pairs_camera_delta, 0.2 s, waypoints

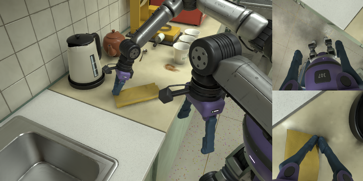R -91 5 963, -31 82 48, -27 -56 78, 2. L 143 96 520, 0 78 62, -31 -59 74, 100. Camera 623, 0 -78 -62

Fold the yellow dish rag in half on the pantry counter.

R: position x=+0 y=-2 z=+0 rotation rx=+0.3 ry=-0.1 rz=+0.1 grip=-2
